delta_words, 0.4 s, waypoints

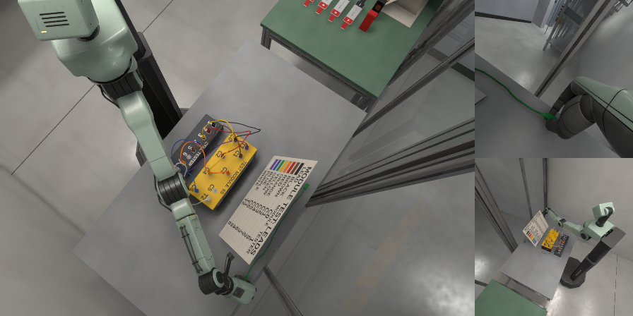R 35 1270 -237, 3 100 4, 83 0 -56, 0, tips 19 42 148, 22 69 150, 8 52 84, -14 49 74. Base. Camera 1289, 0 98 22, 100 0 0

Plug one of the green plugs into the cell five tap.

R up 6 away 1 tipaway 0t502517494i503483493m500500494r500501495 B500500500
